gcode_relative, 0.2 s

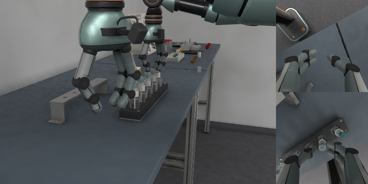R 425 -221 962, 0 0 -100, -61 -79 0, 26, tips 0 -22 146, 12 21 147, -12 21 147. L 421 334 1013, 0 0 -100, 60 80 0, 26, tips 0 22 146, 12 -21 146, -12 -21 147. Base. Camera 283 778 1164, 18 -94 -28, -98 -19 0

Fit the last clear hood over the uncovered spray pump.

T1 G91 G1 X-4.8 Y-14.7 Z18.1
T2 G91 G1 X0.0 Y0.0 Z0.0 A0.0 B0.0 C0.0 S26.1
